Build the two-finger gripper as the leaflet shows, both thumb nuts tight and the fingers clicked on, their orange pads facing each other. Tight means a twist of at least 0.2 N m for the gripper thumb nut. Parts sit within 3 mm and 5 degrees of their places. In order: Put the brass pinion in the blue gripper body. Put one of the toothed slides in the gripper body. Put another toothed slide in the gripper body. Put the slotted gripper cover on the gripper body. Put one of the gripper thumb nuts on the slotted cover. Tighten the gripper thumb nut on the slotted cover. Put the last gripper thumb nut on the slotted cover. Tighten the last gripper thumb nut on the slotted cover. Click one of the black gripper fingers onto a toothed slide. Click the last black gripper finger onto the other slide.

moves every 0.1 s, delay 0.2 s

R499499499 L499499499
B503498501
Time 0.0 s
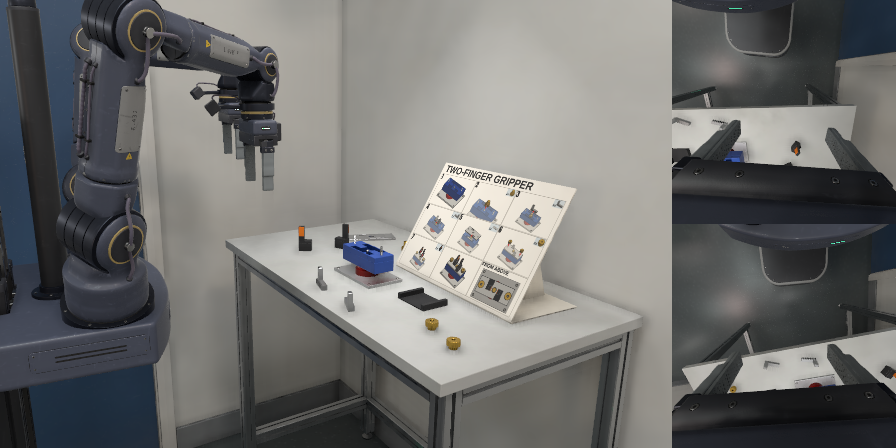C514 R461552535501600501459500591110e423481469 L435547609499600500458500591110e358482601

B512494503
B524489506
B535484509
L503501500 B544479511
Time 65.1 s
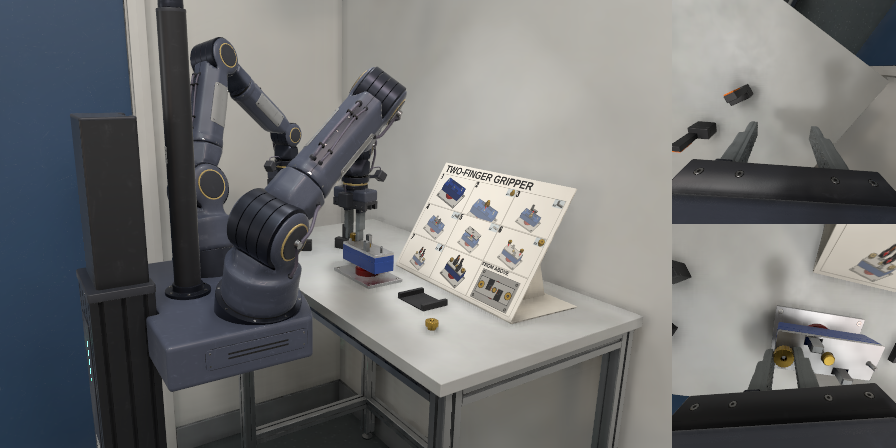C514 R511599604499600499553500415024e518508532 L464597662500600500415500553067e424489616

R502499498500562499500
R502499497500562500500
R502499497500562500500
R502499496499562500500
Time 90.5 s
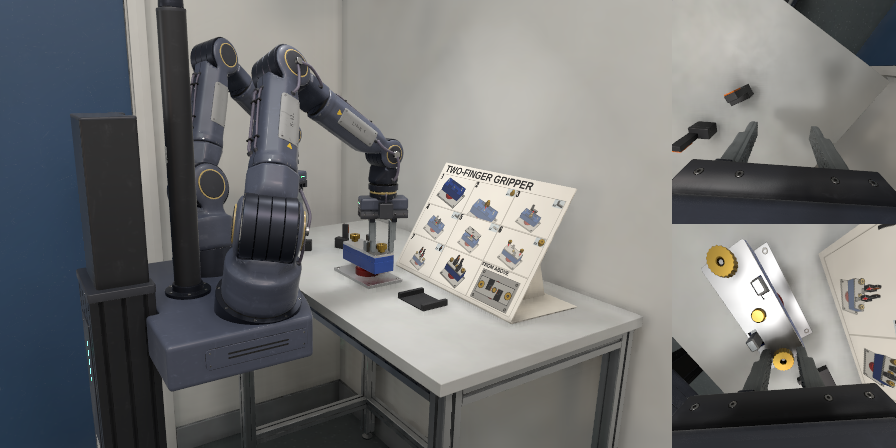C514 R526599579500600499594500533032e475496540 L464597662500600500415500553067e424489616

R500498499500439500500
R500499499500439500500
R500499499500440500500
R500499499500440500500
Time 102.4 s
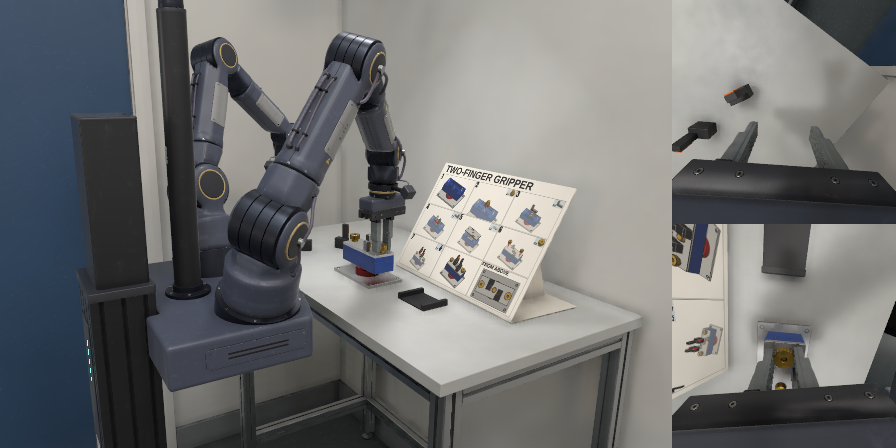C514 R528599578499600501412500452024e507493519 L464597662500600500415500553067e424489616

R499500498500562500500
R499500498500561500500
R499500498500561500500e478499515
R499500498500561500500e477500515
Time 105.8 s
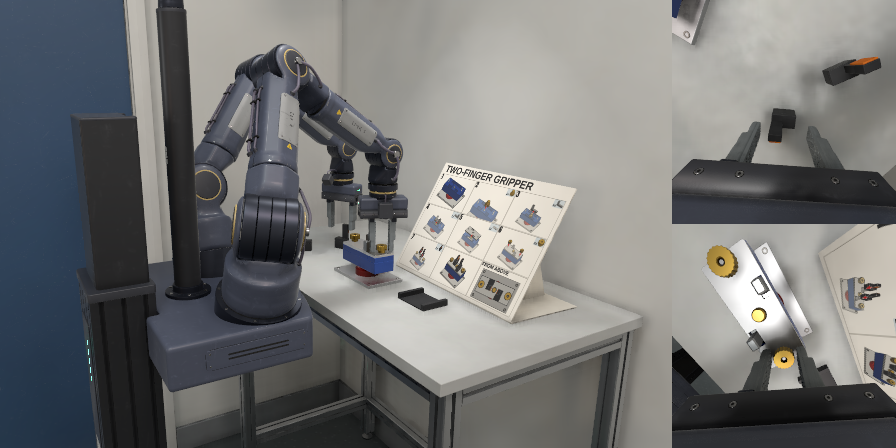C514 R526599578501600499594500533032e474497540 L503608653499600500416499554060e452500622

R500499499500439501500e521492488 L499517498
R500499499500438501500 L500509499500500500460
R500500499500439500500 L500503499500500500460
R500499499501439500500 L500500499500500500460
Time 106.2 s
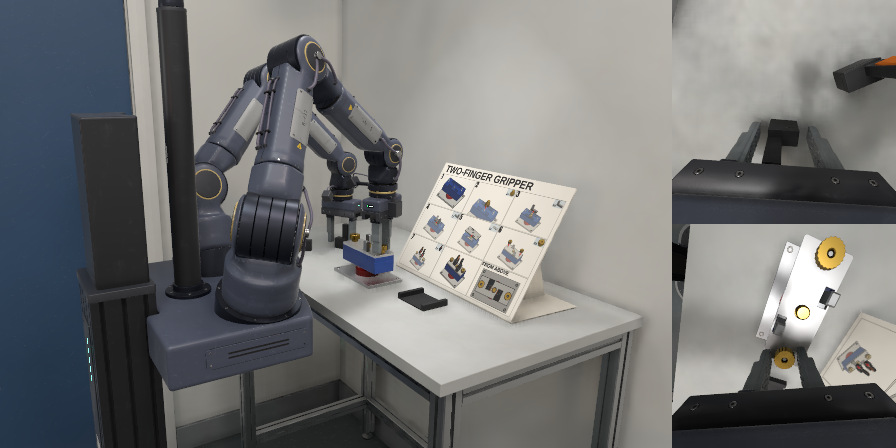C514 R526599578501600499535500594032e483493534 L503617652499600500416499554060e455504624

R499499498500439500500
R500499498500439500500 L500499499501500500460
R499500499500439500500 L500499499501500500490
R500500499500438500500 L499499499500500500490
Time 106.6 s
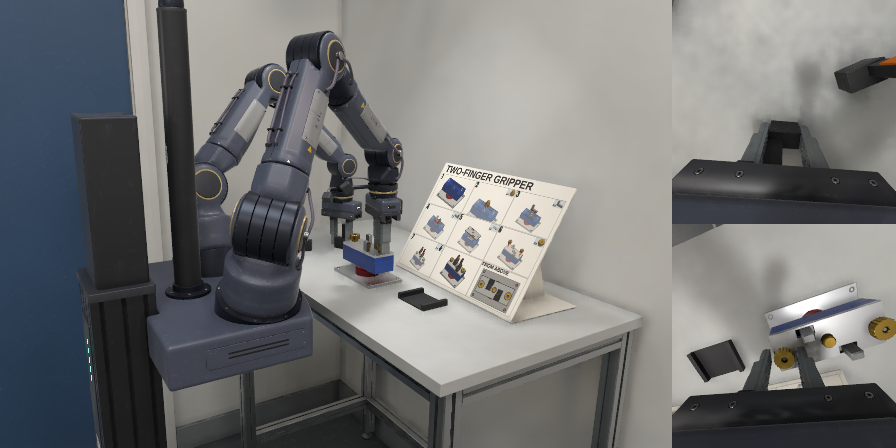C514 R527599577501600500451500587032e492491528 L503617652499600500416499554037e455504624

R499500499500439500500e519502490 L499499499500500500490
R499499499500440500500e518502491
R499499499500439500500e519503491
R500499499500439500500e520504490
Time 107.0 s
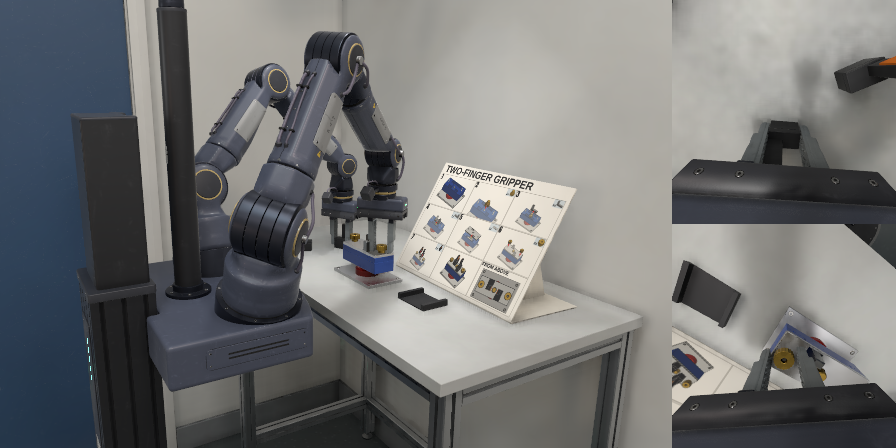C514 R528599578500600501401500516032e500492523 L503617652499600500416499553037e455504624

R500500499500440500500e520505491
R500499499500440500500e519506491
R500499498500438500500e519506491
R500499498500438500500 L500495499
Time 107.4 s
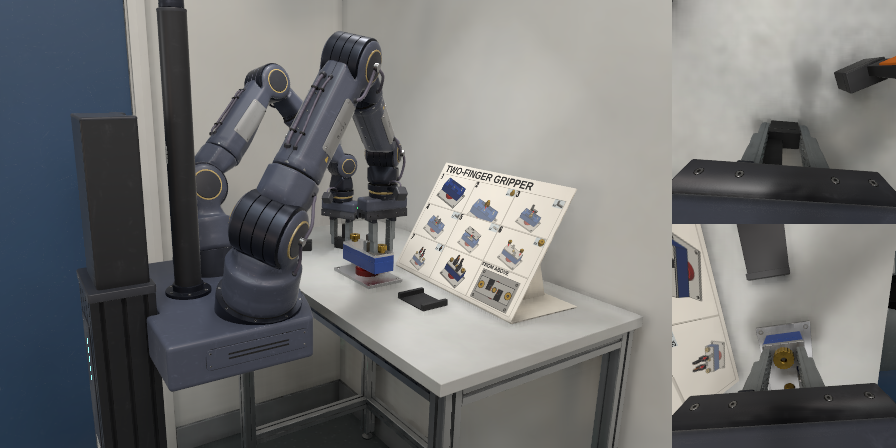C514 R528599578499600501417500444032e506493520 L503617652499600500416499553037e455504624

R499499499500440500500 L500489499
R499500499500438500500 L500479499
R499500498500439500500 L499470499
R500499498500440500500 L500467499
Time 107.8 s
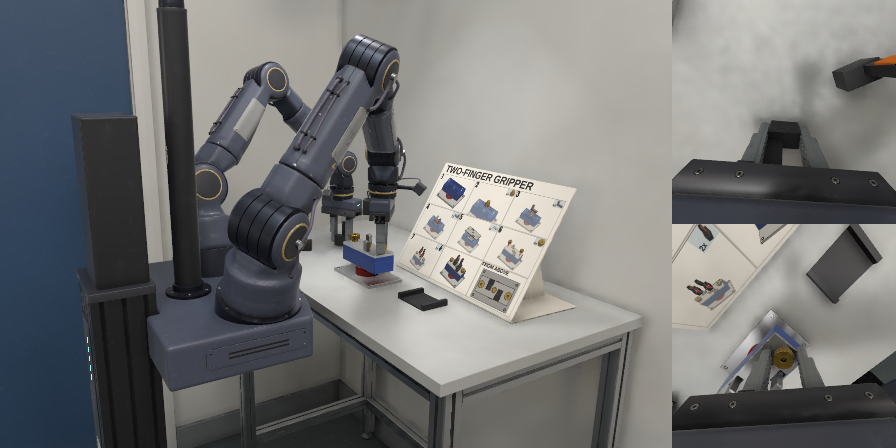C514 R528599579499600500503500400032e516496515 L503613652499600500416499553037e454502623

R500499499500439500500 L500473499
R500499500500438500500 L500483499
R499500499500439501500 L500492499
R499500499500452501468
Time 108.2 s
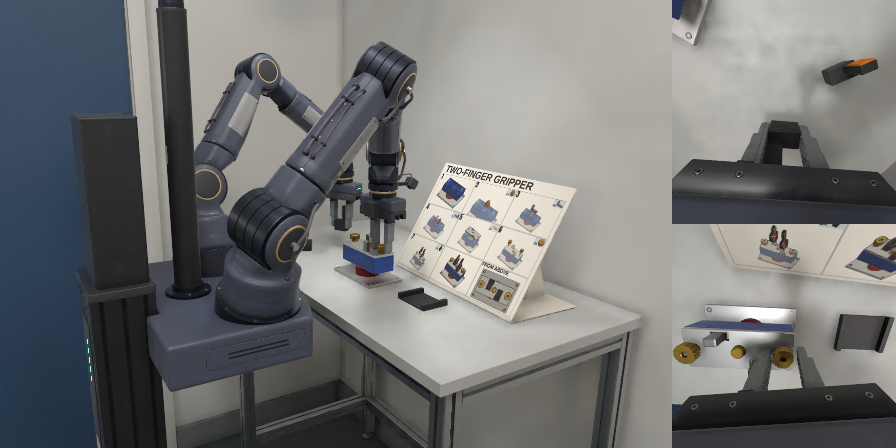C514 R527599579500600499578499438032e523500511 L503602652499600500416499553037e449498620

R500500499500475500500
hold
hold
hold
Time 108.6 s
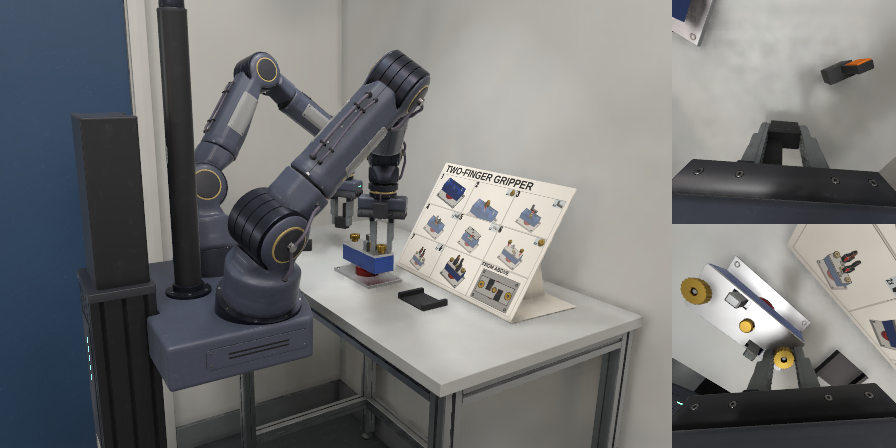C514 R526599579500600498597500478025e526502510 L503602652499600500416499554037e449497620

hold
R500499499501513500500
R500499499501534500500e489492505
R500499499500551500500
R500500499500557500500
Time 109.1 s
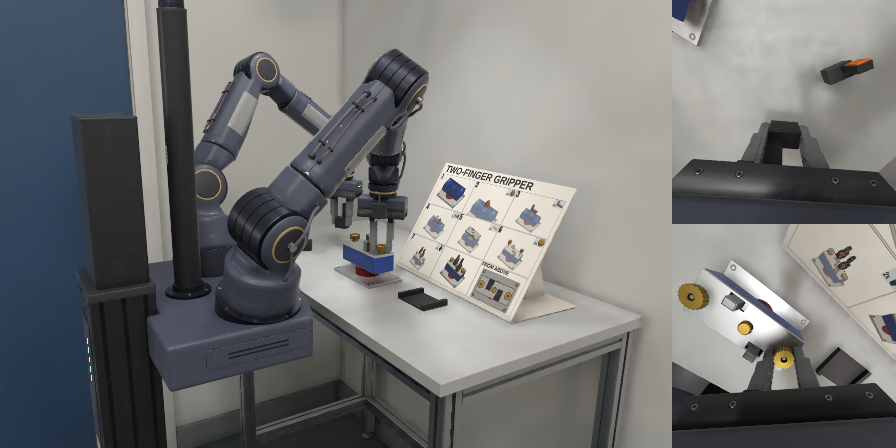C514 R526599579499600499590500457025e524501511 L503602652499600500416499553037e449497620

R500500499500557500500
R500499499500557500500
R500499499500558500500
R500500499500558500500
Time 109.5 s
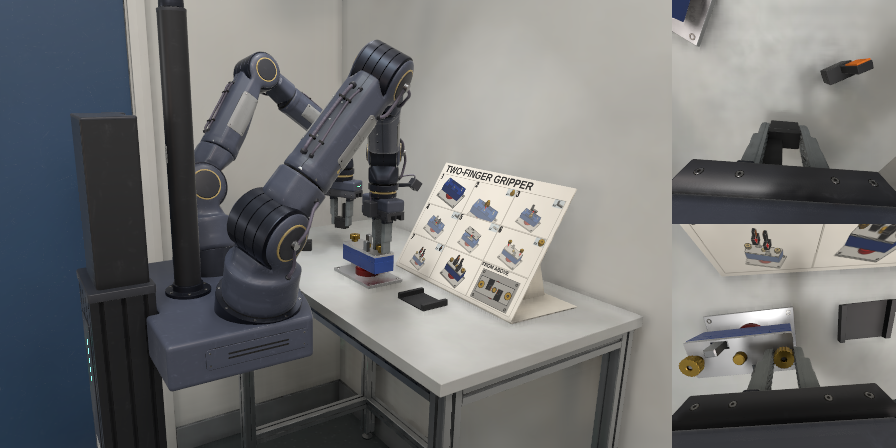C514 R527599579499600500531500405025e518497513 L503602652499600500416499553037e449497620

R500500498500558500500
R501500498499557500500
R501500498499558500500
R501500498499557499500e480495511
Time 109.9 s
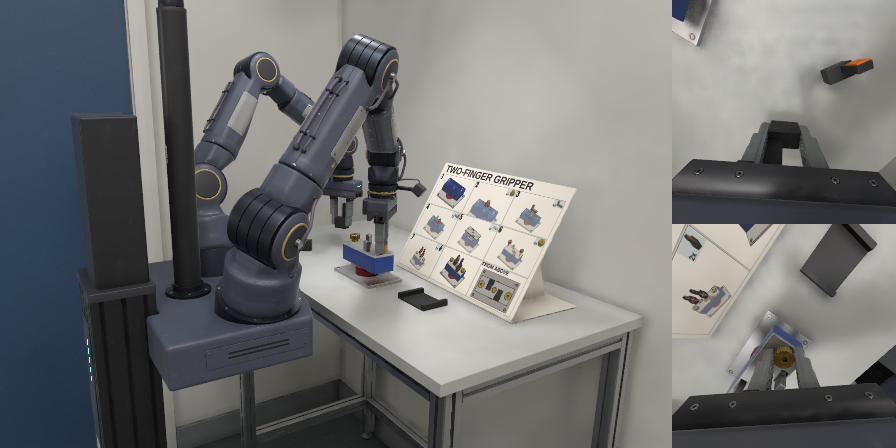C514 R528599579498600501450500413025e512494517 L503602652499600500416499553037e449497620

R501500498499557499500e479495512
R500500498500558500500e480496511
R500499498500558500500 L500499499
R500499497500558500500
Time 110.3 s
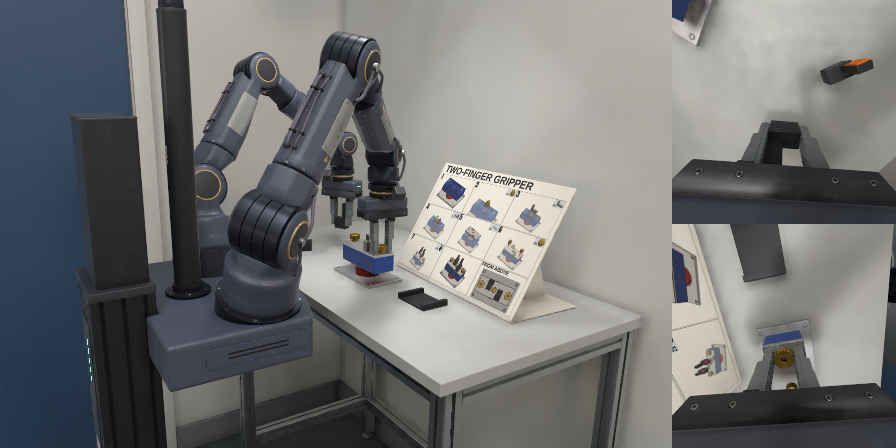C514 R528599578499600501403500477025e504492521 L503602652499600500416499553037e449498620

R500499498499558500500
R500499498499558500500
R500499498499557500500
R500499498500556500500
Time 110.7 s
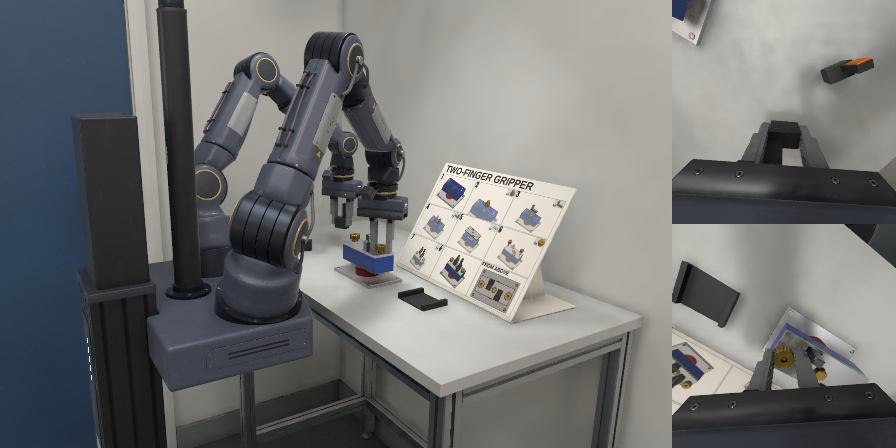C514 R527599577500600501418500557025e497491525 L503602653499600500416499553037e449498620

R499499498500558500500
R499499498500557499500
R499499498500557500500e477504516
R499499498500557500500e477506516
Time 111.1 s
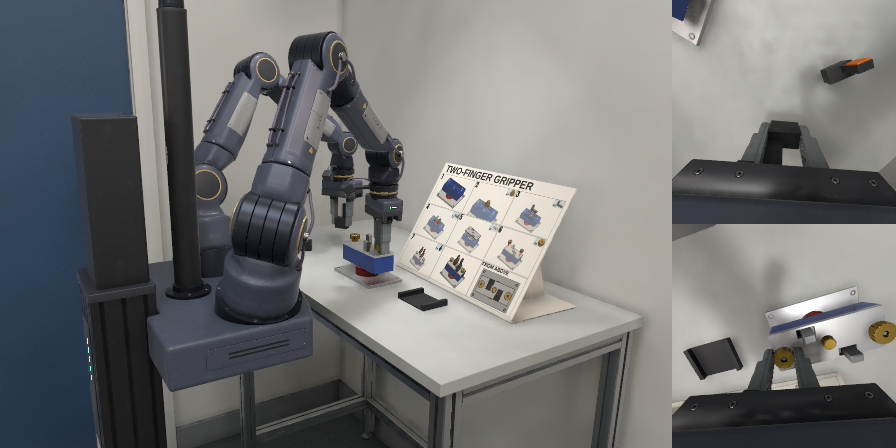C514 R527599577501600501486500599025e489492530 L503602653499600500416499553037e449498620

R499499498499558500500
R499500498499558500500
R499500498500557500500
R499500498500557500500
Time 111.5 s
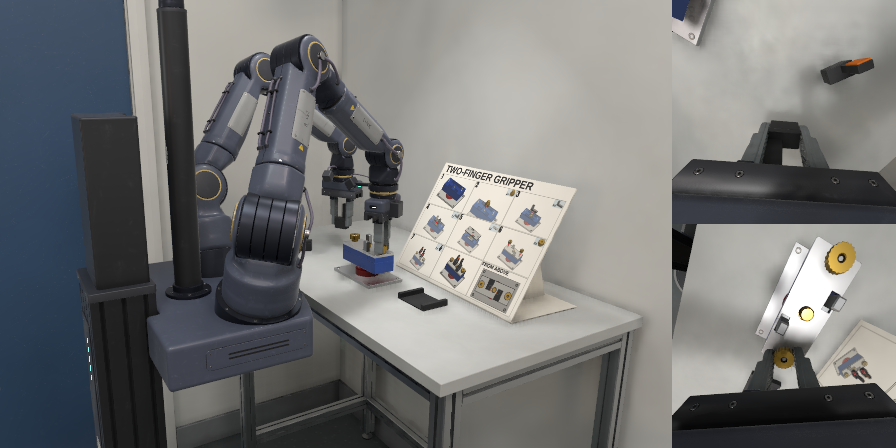C514 R526599578501600499563500578025e480494536 L503602652499600500416499553037e449498620

R499500498500545500500
R499500498500523500500
hold
hold
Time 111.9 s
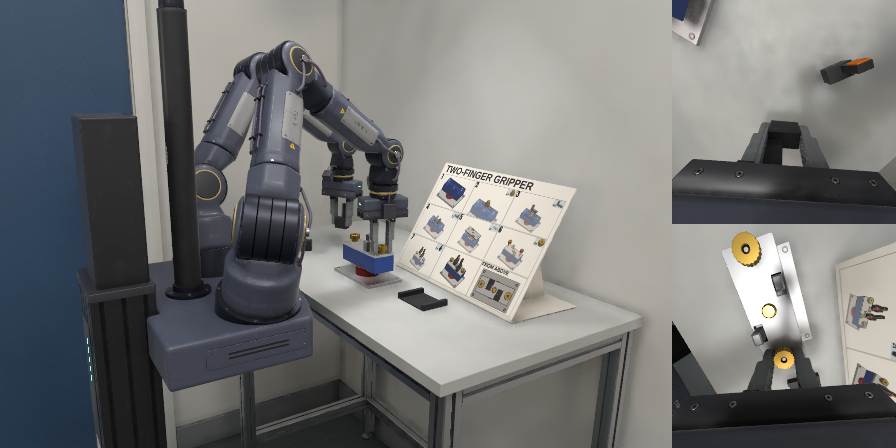C514 R526599579500600499596500528024e474497540 L503602653499600500416499553037e449498620

R499500498499524500500
R499499498499545500500
R499499498500536500500
R499499498500514500500
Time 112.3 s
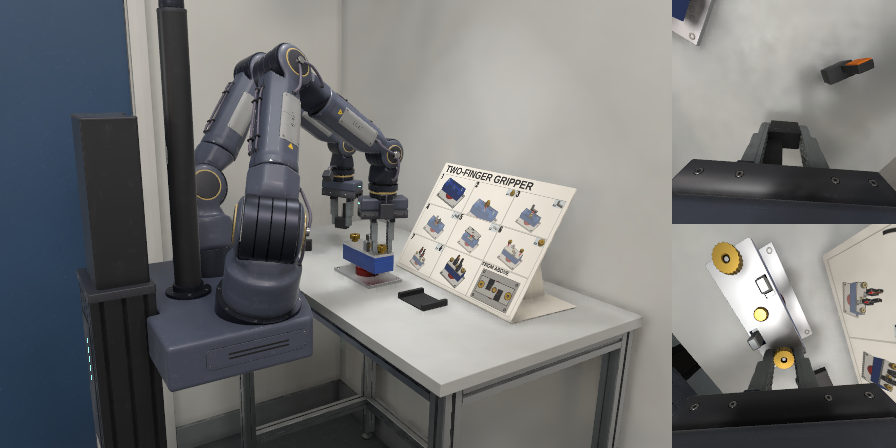C514 R526599579500600499600500497024e471499543 L503602653499600500416499553037e449498620

R500499498500504500500
hold
hold
R499500498500512500500
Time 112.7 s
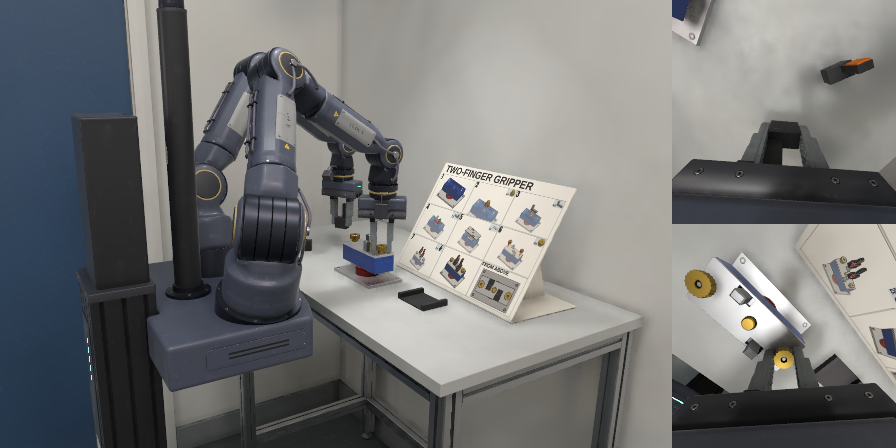C514 R526599579500600499599500484024e470500544 L503602653499600500416499553037e449498620

R499500498500522500515
R499500499500518500507
hold
hold
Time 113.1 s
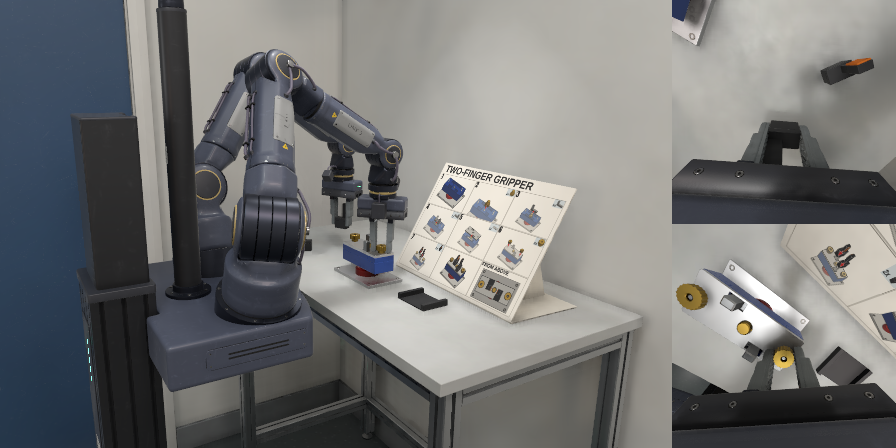C514 R526600579500600499594500465031e468501545 L503602652499600500416499554037e449498620

R500499498
hold
R500497498e498501502 L500498498500502500500
R500489498 L501494495500508500500
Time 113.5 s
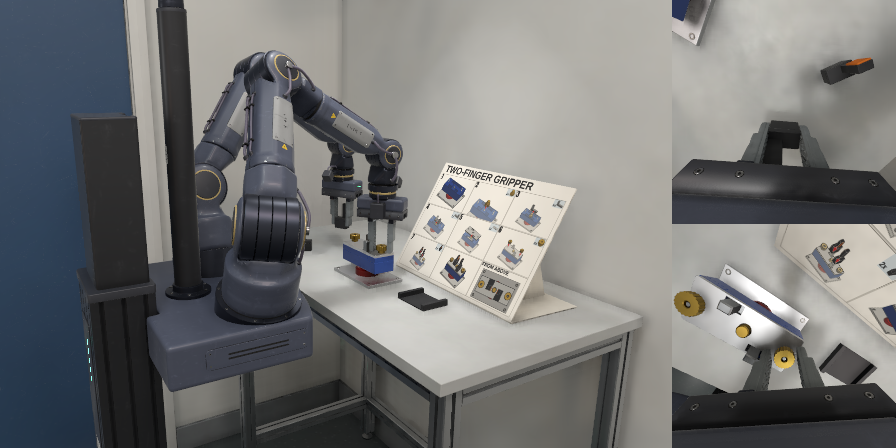C514 R526600579500600499593500464032e468501545 L503602652499600500416499553037e449498620

R501480497500498500540 L502489489500517500500
R507479490500491500540 L506485473500533499500
R515483481500484500540 L511482458500547499500
R527491468500478500540 L516481445500555500500
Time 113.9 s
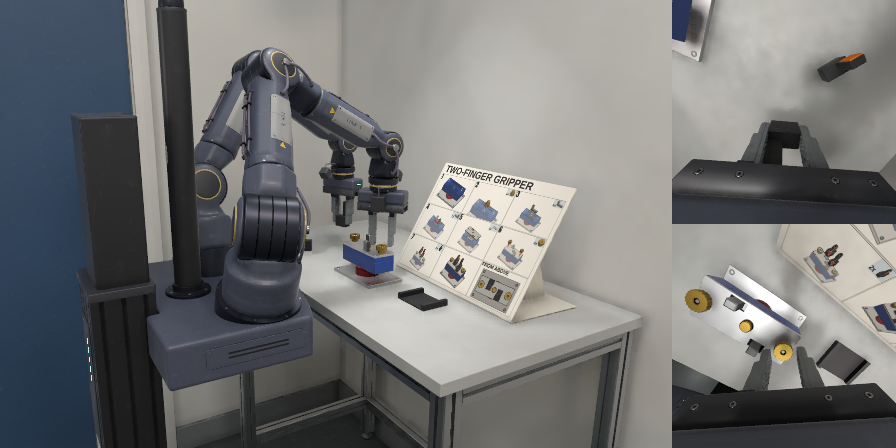C514 R527593578500600499595500468037e467499543 L504599648500600500431500573037e447496619

R535498459500476500540 L517482440500554501500e496495493
R542504453500474500540 L518483436500555500500
R543507451500474500530 L517486435500555500500
R544508450500475500500 L517490437500555500500
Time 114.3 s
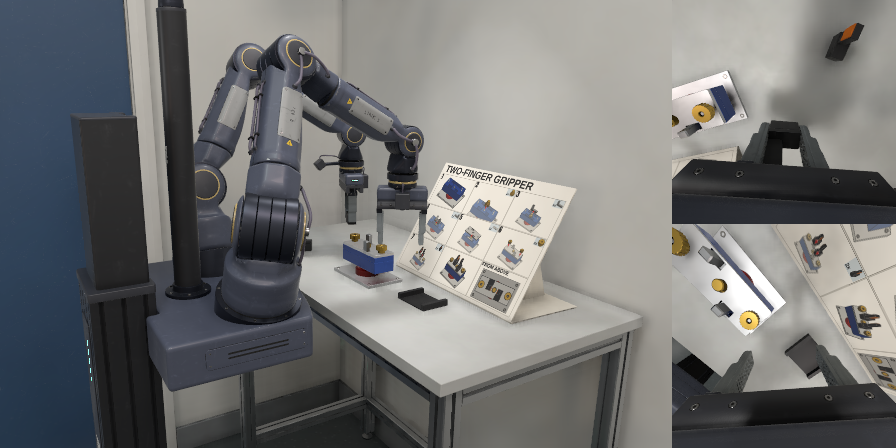C514 R540592562500600499600500501095e480493535 L511591625500600501503499600037e445493615

R543509451500475500500 L515495443500554501500
R539509457500475500500 L512498456499549500500
R533508463500476500500 L508501469499541500500
R522505476500481499500 L503502484499525500500
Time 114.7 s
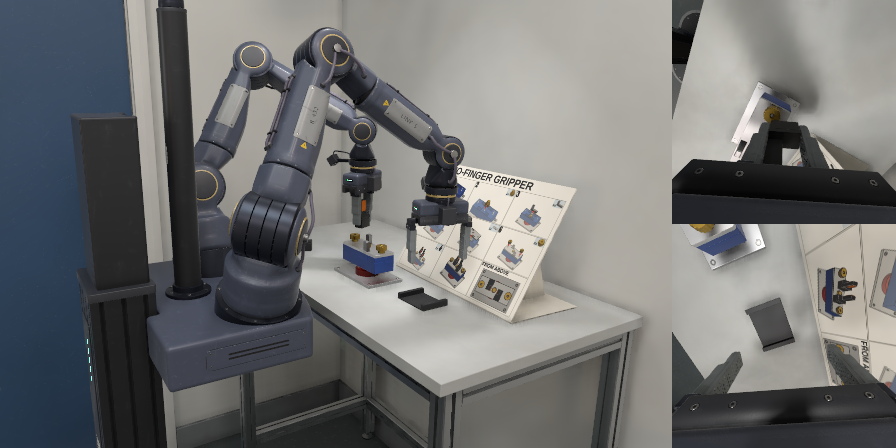C514 R558596542500600499593501537110e498492525 L517589602500600501572499570037e449493613

R511503487500488499500 L500502494500510500500
R504501495500494500500
hold
hold
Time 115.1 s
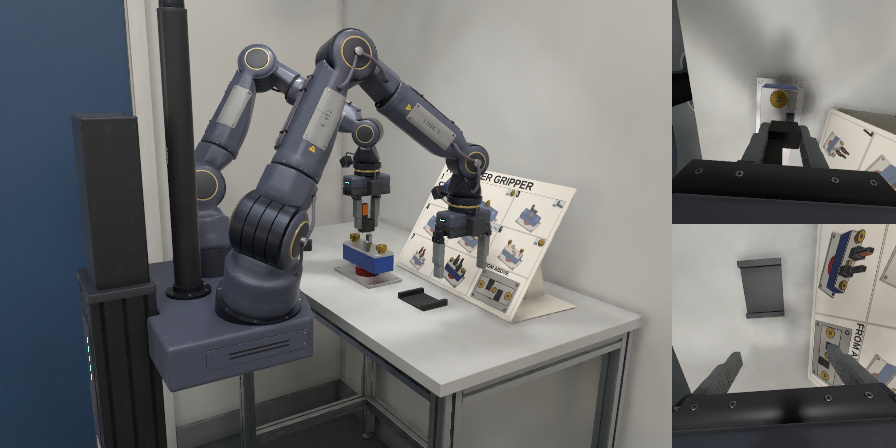C514 R564598535500600499584500555110e504492521 L518590598500600501586500551037e451494613

hold
L499499499
hold
L498500499
L498500500
hold
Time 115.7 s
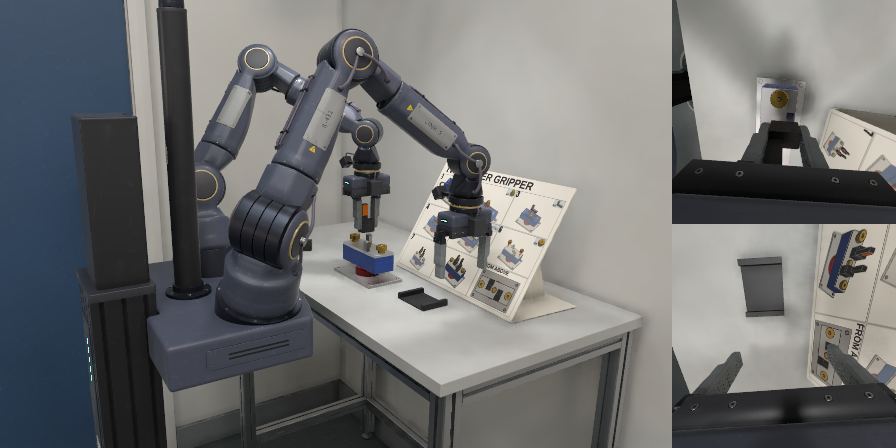C514 R564598535500600499584500555110e504492521 L518590598500600501586500552037e451494613

hold
hold
L500502500
L500505500
L499506500
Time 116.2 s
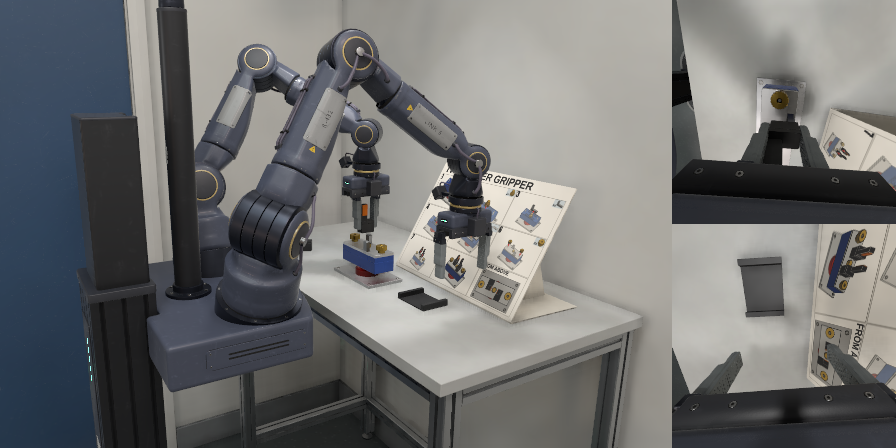C514 R564598535500600499584500555110e504492521 L518590598500600501586500552037e451494613

L499505499
R499499499 L499506499
L500508499
L499509499
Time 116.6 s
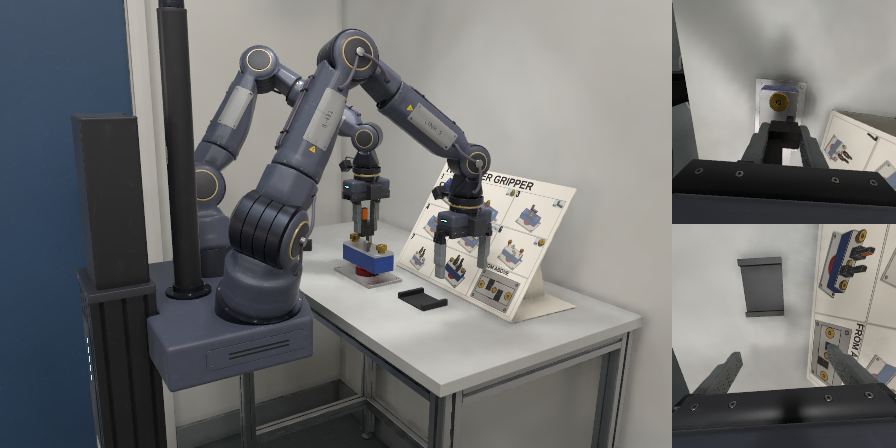C514 R564598535500600499584500555110e504492521 L518593598500600501586500552037e453495614

L499509499
L499507499
L499505499
L499503499
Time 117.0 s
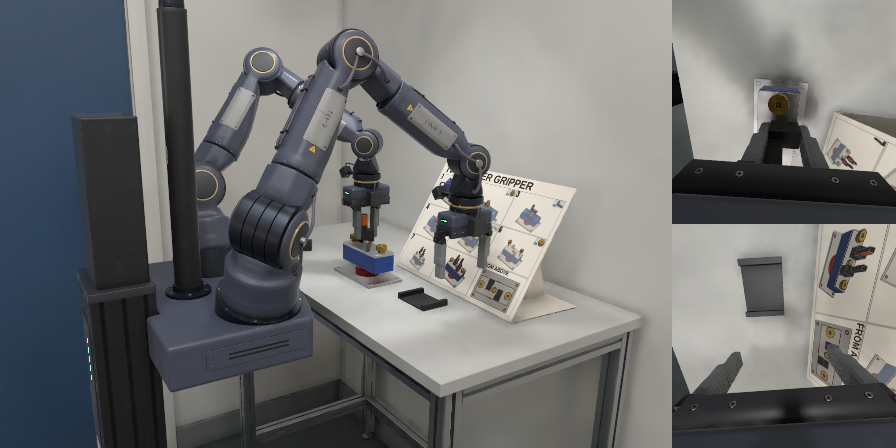C514 R564598535500600499584500555110e504492521 L518597598500600501586500552037e455496614

L499502500
hold
L499502499
hold
hold
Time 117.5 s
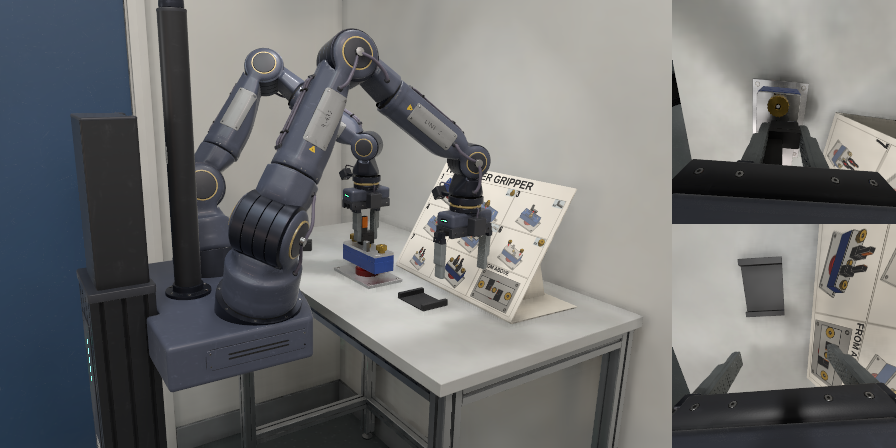C514 R564598535500600499584500555110e504492521 L518598598500600501586499552037e455496614

L499500499
L499499500
L499498500
L498496500
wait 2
L499498499
